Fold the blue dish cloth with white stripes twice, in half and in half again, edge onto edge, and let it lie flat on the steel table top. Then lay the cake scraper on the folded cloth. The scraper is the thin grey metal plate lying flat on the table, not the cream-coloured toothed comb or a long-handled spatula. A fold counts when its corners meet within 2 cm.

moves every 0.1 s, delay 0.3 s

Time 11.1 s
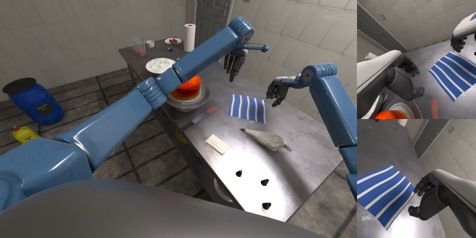C548 R640638410500600500509500600052t521529676i530603678m506603678r482604673l461607655e645611275 L580611428498600498454498411046t521466676i529399677m506398677r482396673l461392655e470586356

R503494500 L504530502
L501515500
R499497499
hold
hold
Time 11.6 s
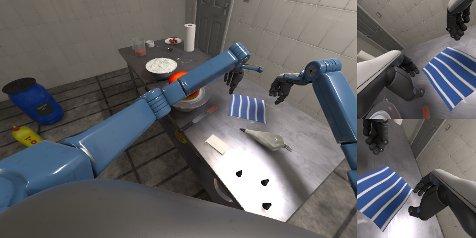C548 R643634411500600500513501599052t521529676i530603678m506603678r482604673l461607655e645609277 L585633430499600499453499411052t521470677i530397678m506397678r482396673l461393655e474594351

hold
hold
R499497499 L498498499
hold
R498497499
hold
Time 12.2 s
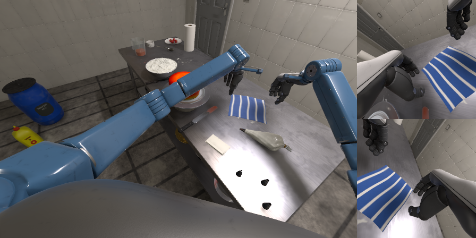C548 R643634411500600500513500599052t521529676i530603678m506603678r482604673l461607655e646609277 L585633430500600500454500411052t521470677i530397678m506397678r482396673l461393655e473596351

hold
hold
R495508500 L503508497e504496500
R492518501501501499500 L508519495500501500500e505495500
R489529502 L512530494e508498497
R488533502 L515534493501501499500e509498497
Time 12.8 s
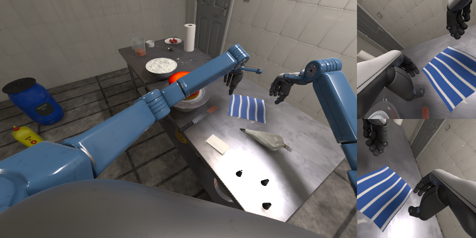C548 R643634411500600500513500599052t521529676i530603678m506603678r482604673l461607655e646609277 L585633430500600500454500411052t521470677i530397678m506397678r482396673l461393655e473596351

R488533502500500500500 L514534492501501499500e509494499
R491529501 L510530494e508492500
R494523500 L505525496e508492501
R496518499 L502519497e507493501
R498509499 L500509498
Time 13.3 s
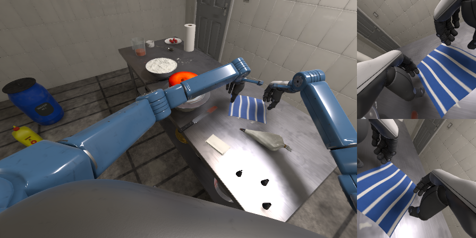C548 R638648413501600500513500599052t521529676i530603678m506603678r482604673l461607655e642615275 L592649427499600500452500412052t521470677i530397678m506397678r482396673l461393655e475594351

L499502499
R499498499
R498498499
hold
hold
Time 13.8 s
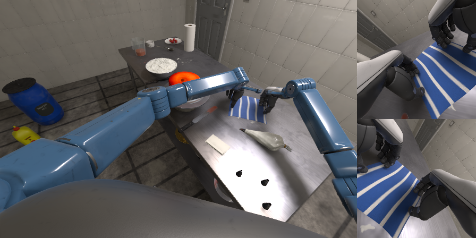C548 R637657413500600500514500599052t521529676i530603678m506603678r482604673l461607655e640618274 L594657426500600500452500412052t521470677i530397678m506397678r482396673l461393655e476591352

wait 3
L499499498
R499500499 L499501499
R499502499 L499502499
R499503499 L498502499
R499503499 L498503499
R499504499
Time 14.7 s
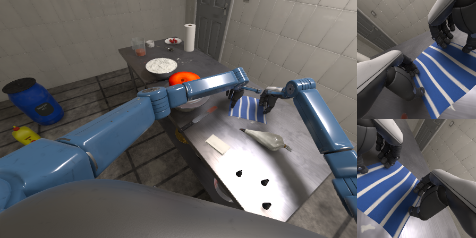C548 R637657413501600500514500599052t521529676i530603678m506603678r482604673l461607655e640619274 L594658426500600500452500412052t521470677i530397678m506397678r482396673l461393655e476592352

Rt501501500 L499503499
hold
hold
Rt500503500i500496500m500497500r500496500l500496500 Lt500497500i500502500m500503500r500503500l500503500
Rt500504500i500494500m500495500r500495500l500495500 Lt500496500i500504500m500504500r500505500l500505500
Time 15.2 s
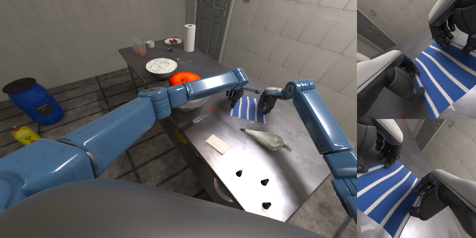C548 R637658414500600501514499599052t521529676i530603678m506603678r482604673l461607655e640619275 L594658427500600500452500412052t521470676i530397678m506397678r482396673l461393655e477592352

R498503499t500504500m500495500r500495500l500494500 Lm500504500r500505500l500505500
Rt500504500i500494500m500495500r500495500l500495500 Lt500496500i500504500m500504500r500505500l500505500
Rt500504500i500494500m500495500r500495500l500495500 Lt500496500i500504500m500504500r500505500l500505500
Rt501504500i500494500m500495500r500495500l500495500 L498502499m500504500r500505500l500505500
Rt501504500i500494500m500495500r500495500l501495500 Lt500496500i500504500m500504500r500505500l500505500
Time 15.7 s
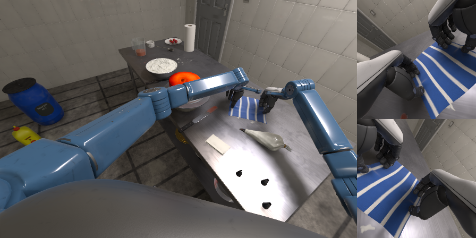C548 R637657414500600501514499599044t521533676i530598678m506597678r482599673l461601655e640619275 L594658427500600500452500412046t521468676i529401678m506401677r482401673l461398655e477592352

Rt500504500i500494500m500495500r500495500l501495500 Lt500496500m500504500r500505500l500505500
Rt500504500i500494500m500495500r500495500l500495500 Lt500496500i500504500m500504500r500505500l501505500
Rt500505500i500494500m500495500r500495500l500495500 L499503499t500495500i500504500m500504500r500505500l501506500
Rt500505500i500494500m500495500r500495500l500495500 Li500504500m500504500r500505500l500505500
Rt500505500i500494500m500495500r500495500l500495500 Lt501495500i500504500m500504500r500505500l500505500
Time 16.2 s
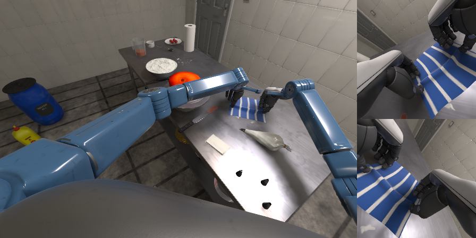C548 R637657414500600501514499599030t521538677i530588678m506589678r482590673l461593655e640619275 L594658427500600500452500412035t521463676i529406678m506408677r482410673l460407655e477592352

Rt500505500i500494500m500495500r500495500l500495500 Lt501495500i500504500m500504500r500505500l500505500
Rt500505500i500494500m500495500r500495500l500495500 Lt501495500i500504500m500504500r500505500l500505500
Rt500505500i500494500m500495500r500495500l500495500 Lt500495500i500504500m500504500r500505500l500505500
Rt500506500i500494500m500495500r500495500l500495500 Lt500495500i500504500m500504500r500505500l500505500
Rt500506500i500494499m500495500r500495500l500495500 Lt500495500i500504500m500504500r500505500l500505500
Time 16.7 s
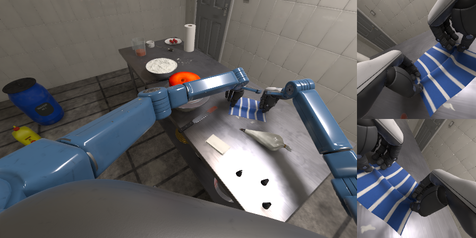C548 R637657414500600501514499599014t521544677i530578678m506581678r482582673l461584655e640619275 L594658427500600500452500412022t521457677i529413678m506414678r482418673l461416655e477592352

Rt500506500m500495500r500495500l500495500 L498502500t500495500i500504500m500504500r500505500l500506500
R499504499t500507500m500495500r500495500l500495500 L498503500t500495500i500504500m500504500r500505500l500506500
Rt500508500m500496500r500495500 Lt500495500i500505500m500504500r500505500
R499504499t500509499l501498500 Lt500495500i500505500m500504500
Lt500495500i500505500m500504500
